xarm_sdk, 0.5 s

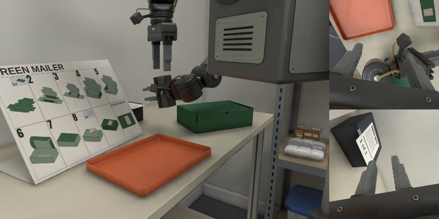R 621 114 134, 91 34 -21, 19 10 98, 26. L 431 138 252, 0 0 -100, 100 -1 0, 70. Base. Camera -294 458 308, 89 -40 -23, -42 -91 -1
right.set_servo_cartesian([621.0, 113.5, 134.2, 102.3, 1.7, 110.9])
right.set_gripper_position(199)
left.set_servo_cartesian([431.2, 137.5, 252.2, 179.9, -0.1, 89.5])
left.set_gripper_position(544)
base.move(0.0, 0.0, 0.0)

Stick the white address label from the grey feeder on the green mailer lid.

right.set_servo_cartesian([651.2, 126.5, 81.4, 101.1, 1.3, 110.4])
right.set_gripper_position(143)
left.set_servo_cartesian([431.3, 138.8, 251.9, 179.8, 0.0, 89.4])
base.move(0.1, 0.0, 0.0)
